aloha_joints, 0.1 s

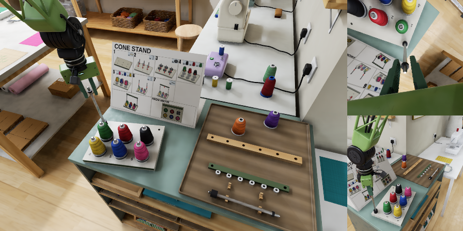R joints -21 47 103 1 29 150, 811 295 190, 0 1 -100, -78 63 0, 25. Torso joints 855. Camera 435 -260 683, 60 34 -73, 44 -90 -6
[-0.373, 0.826, 1.800, 0.009, 0.512, 2.612, 0.24, 0.855]

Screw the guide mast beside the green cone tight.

[-0.373, 0.826, 1.800, 0.010, 0.512, 2.529, 0.24, 0.855]
